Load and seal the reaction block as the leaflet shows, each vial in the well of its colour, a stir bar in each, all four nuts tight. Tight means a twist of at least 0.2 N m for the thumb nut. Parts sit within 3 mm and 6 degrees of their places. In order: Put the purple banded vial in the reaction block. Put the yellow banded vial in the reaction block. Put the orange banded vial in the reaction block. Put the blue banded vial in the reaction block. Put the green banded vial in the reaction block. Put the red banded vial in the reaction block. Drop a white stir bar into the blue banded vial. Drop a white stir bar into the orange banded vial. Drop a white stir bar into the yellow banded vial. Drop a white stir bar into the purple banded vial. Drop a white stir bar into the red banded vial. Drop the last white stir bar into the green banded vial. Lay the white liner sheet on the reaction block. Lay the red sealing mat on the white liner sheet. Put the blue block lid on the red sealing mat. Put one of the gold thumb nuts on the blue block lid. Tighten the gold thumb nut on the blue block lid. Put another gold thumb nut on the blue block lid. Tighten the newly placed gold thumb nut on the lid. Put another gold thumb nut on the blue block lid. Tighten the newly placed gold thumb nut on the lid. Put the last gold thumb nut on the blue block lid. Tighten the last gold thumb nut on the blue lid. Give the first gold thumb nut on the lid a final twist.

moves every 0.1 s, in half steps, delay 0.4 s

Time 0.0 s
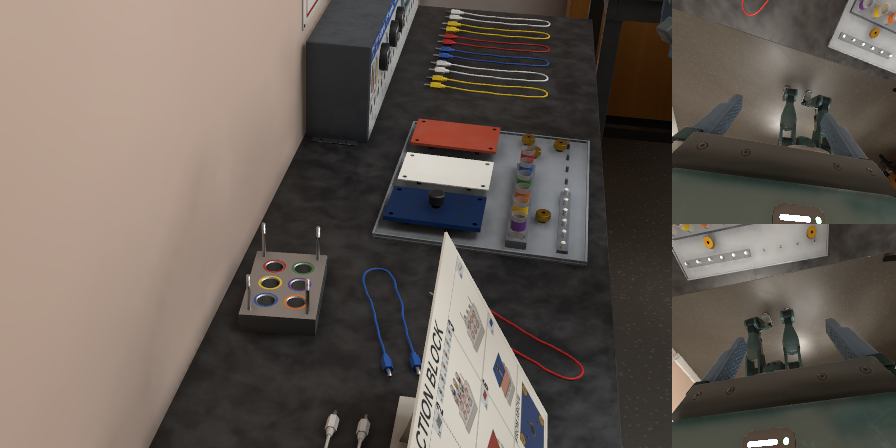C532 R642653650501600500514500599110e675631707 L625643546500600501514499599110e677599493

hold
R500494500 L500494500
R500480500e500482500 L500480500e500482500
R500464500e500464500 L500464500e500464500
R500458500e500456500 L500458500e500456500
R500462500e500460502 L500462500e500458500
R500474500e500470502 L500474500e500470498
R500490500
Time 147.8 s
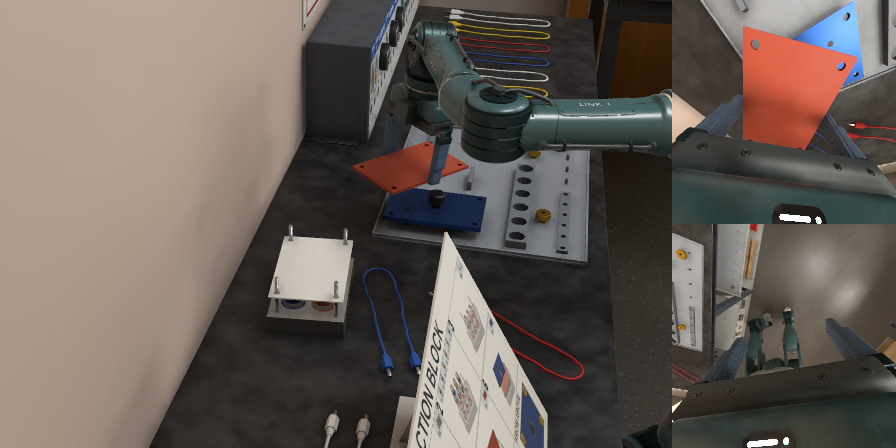C532 R695643661501600500594500535110e761621660 L531695611489599492562501422105e554641542

L440504398500454500500
L454510406500460500500
L469510423500470500500
L480508443500478500500e507506478
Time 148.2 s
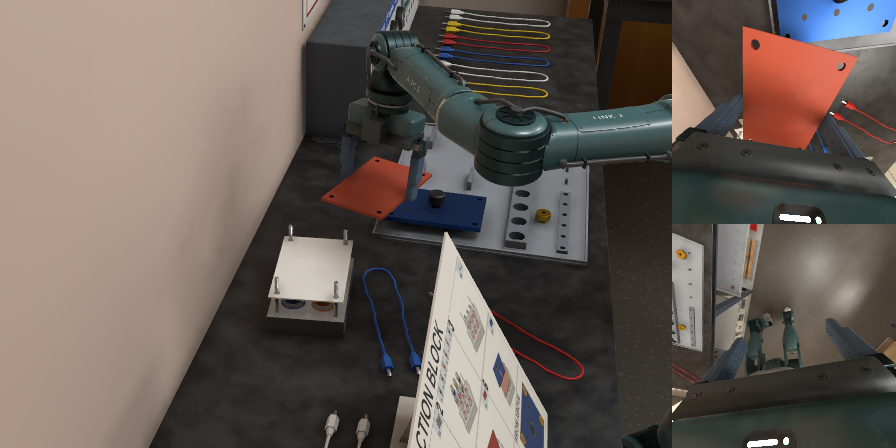C532 R695643661501600500594500535110e761621660 L516691586493599488587500451105e556641526

L487506462498484502500e503506486
L491504476498490502500e502502492
L495502480500492500500e502500494
L497504484500494500500e502500494
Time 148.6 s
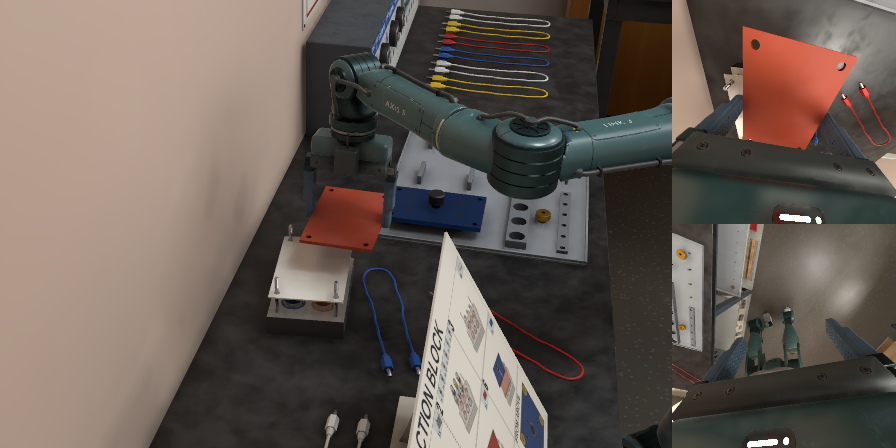C532 R695643661501600500594500535110e761621660 L506693566498599488598499479105e559640518

L498502492500496500500e502500494
Le500500498
hold
hold
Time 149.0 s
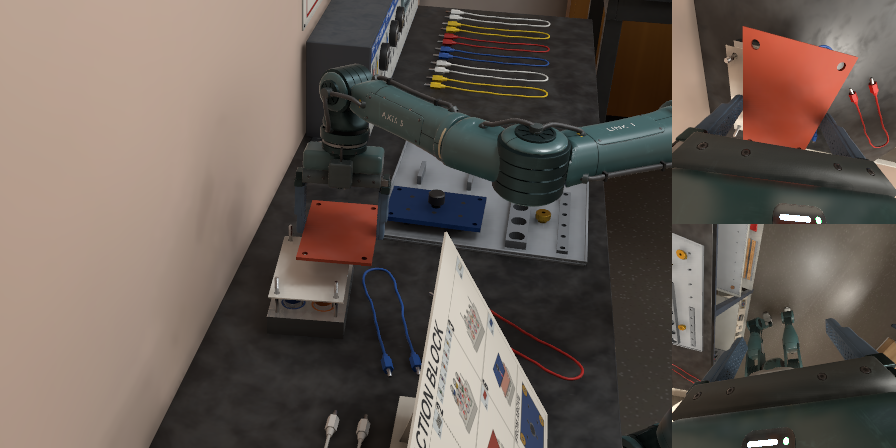C532 R695643661501600500594500535110e761621660 L504694559499599487599500488105e560641516

hold
hold
hold
L490502494
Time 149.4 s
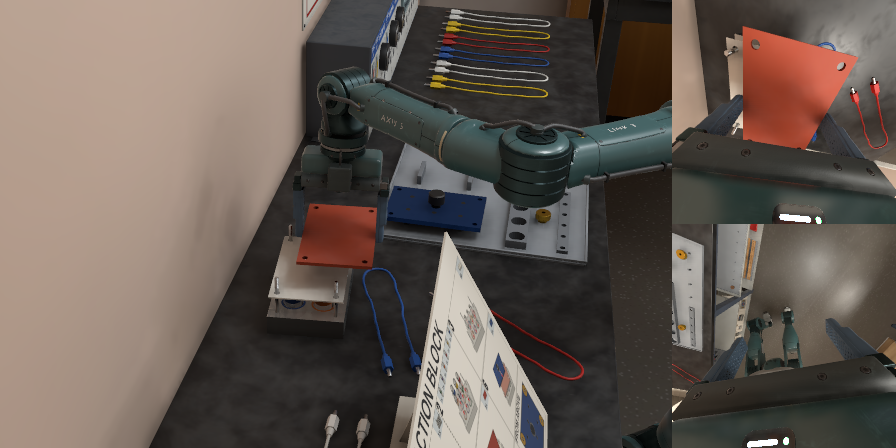C532 R695643661501600500594500535110e761621660 L503694558499599487600500490105e561641515

L480504491
L465508485
L457512482
L463514483
L478512491
L490512496
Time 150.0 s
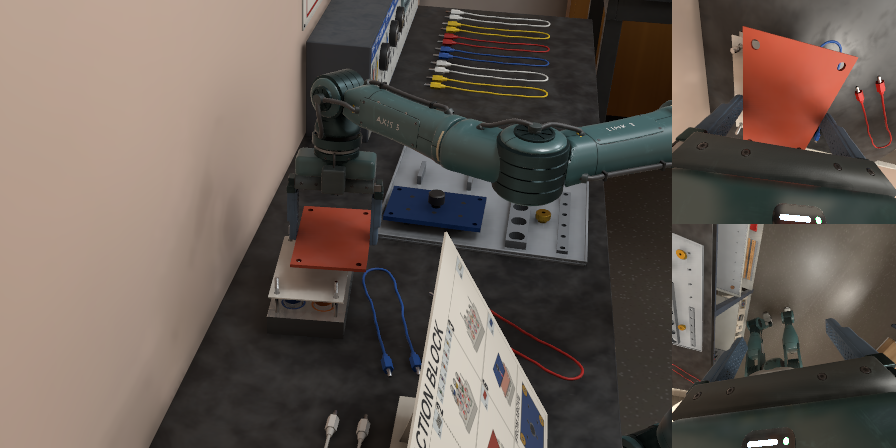C532 R695643661501600500594500535110e761621660 L500695557499599487599500490105e560641516

L498514498
L500520500
L502524500
L500524500
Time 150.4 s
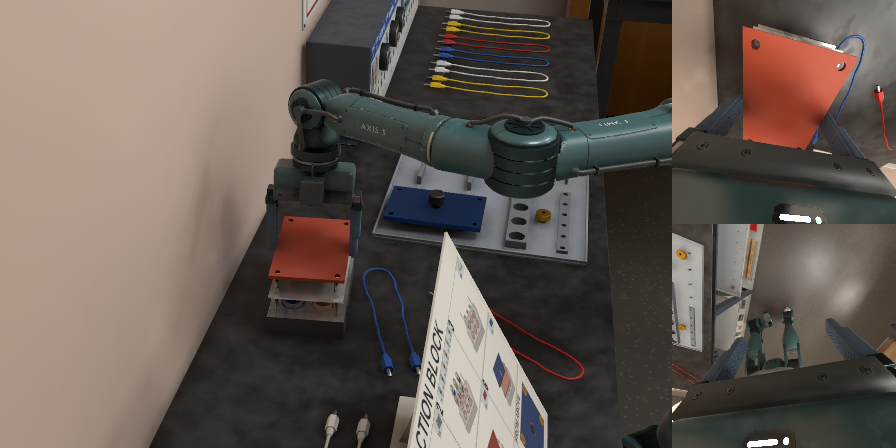C532 R695643661501600500594500535110e761621660 L494698554499599487599500490105e558641521

L500520500
L500512502
hold
hold
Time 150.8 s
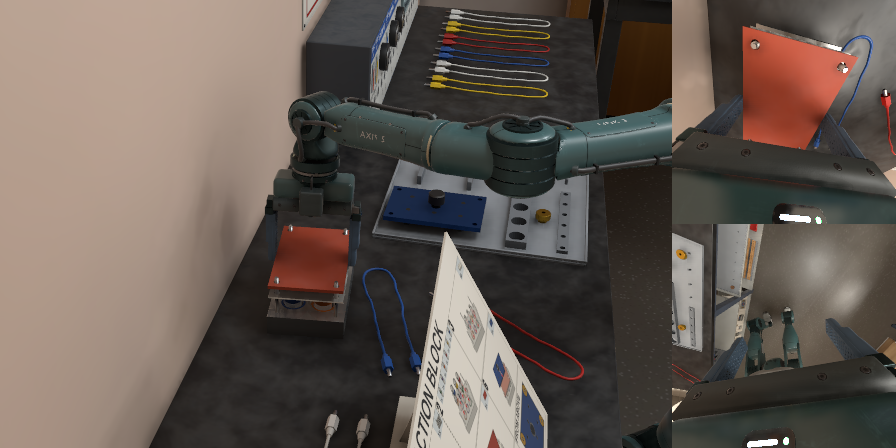C532 R695643661501600500594500535110e761621660 L494702554499599487600500490105e558641521

hold
L500500500500500500514
hold
hold
hold
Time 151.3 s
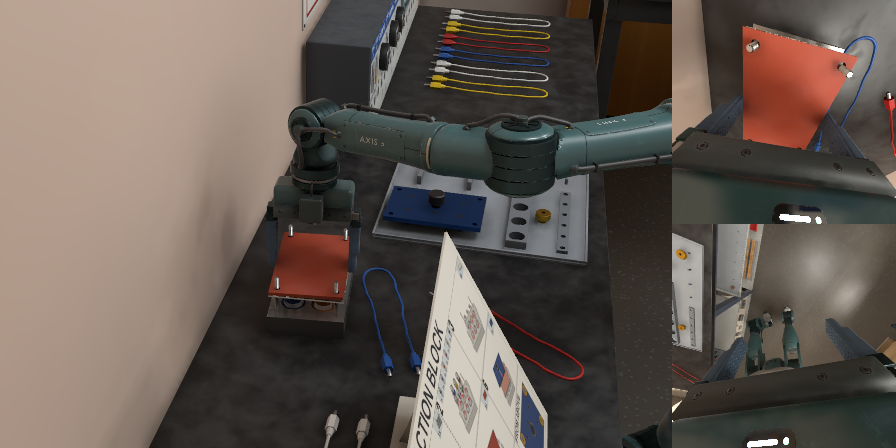C532 R695643661501600500594500535110e761621660 L494704554499599487600500490105e558642522

L500500498
hold
hold
hold
L500490500
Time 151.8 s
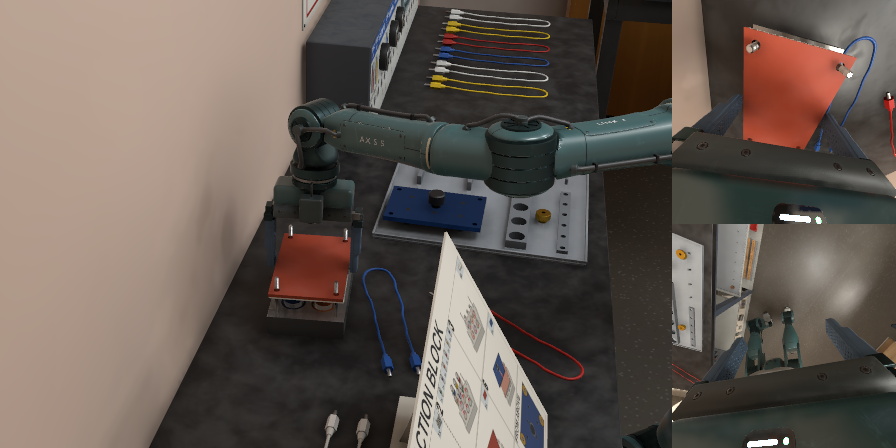C532 R695643661501600500594500535110e761621660 L494705554499599487599500490110e558642522

L500476500500500500460
L504460506502502500460
L513450516502502500460
L532452539504502500460
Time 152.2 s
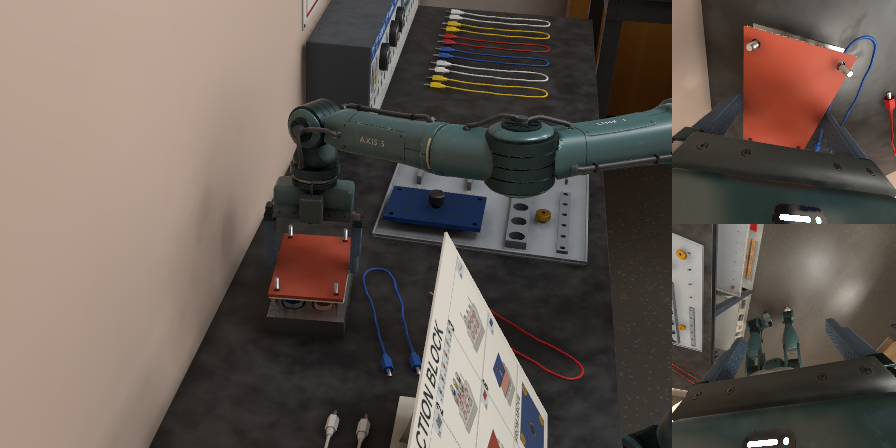C532 R695643661501600500594500535110e761621660 L494704554499599487599500490110e558642522

L555462566504504500460
L571476585504504500462
L580492595506504498500
L582506601508506498500
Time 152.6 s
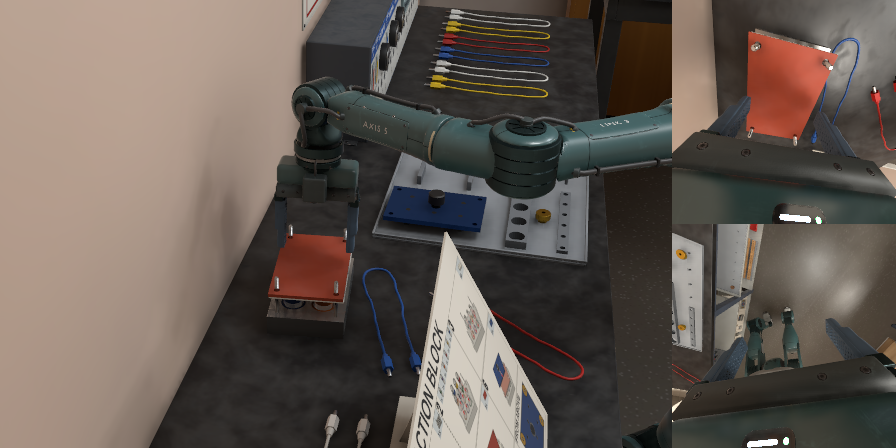C532 R695643661501600500594500535110e761621660 L496695556499599488599500489084e558641520

L584516603508506498500
L582522601506506498500
L582526601506506498500
L580526597506504498500e486500547
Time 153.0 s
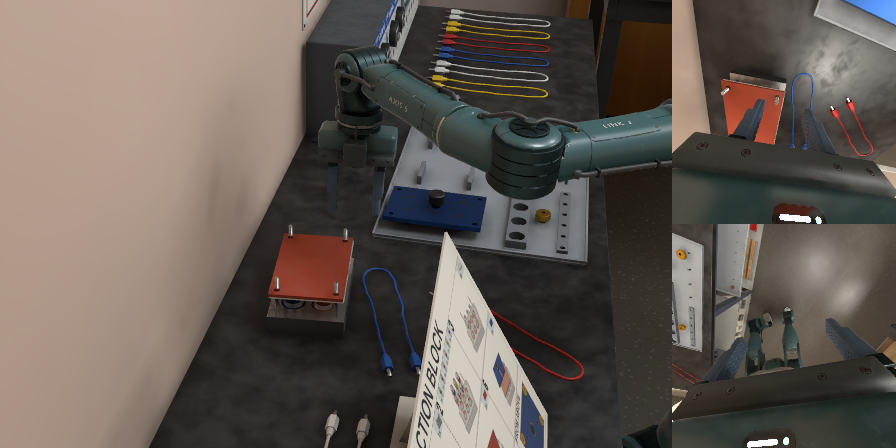C532 R695643661501600500594500535110e761621660 L511691575499600492599500486048e559641520

Re502498500 L578524591506504498500e488496551
L567518577506504498500
L552512560506504498500
L536510541
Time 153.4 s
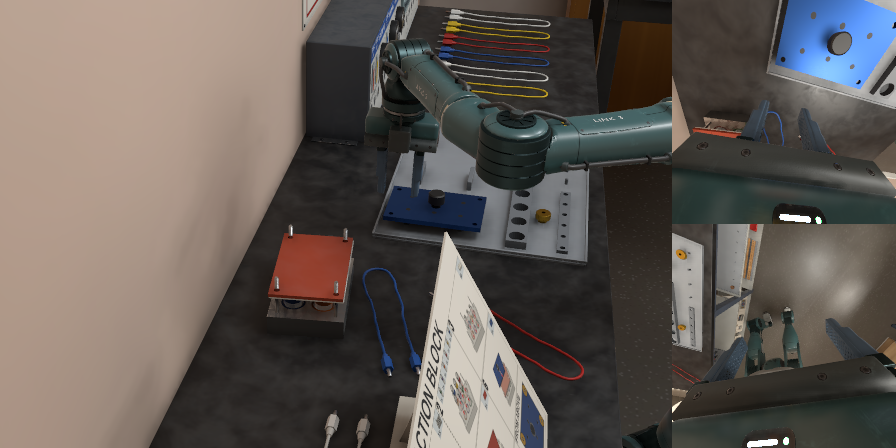C532 R695643661501600500594500535110e761621660 L529696597499600496598501481042e556641527

L521504525
L510500512
hold
hold
